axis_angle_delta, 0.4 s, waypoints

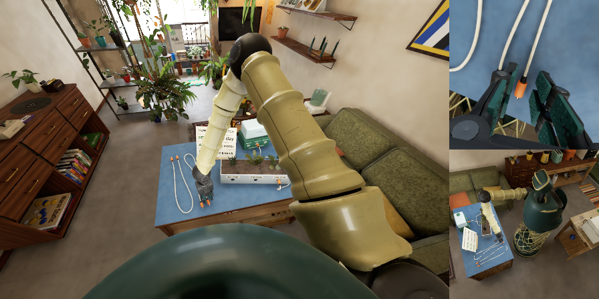R 515 10 42, -5 -1 -100, 23 -97 0, 28. Base. Head -12 48. Camera 128 -15 852, 66 -13 -74, -20 -98 0

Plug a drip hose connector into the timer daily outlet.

position: 0.2 0.0 -2.2; rotation: -0.36 0.93 0.04 1.3
base: 0.0 0.0 0.0
head: -0.1 0.0
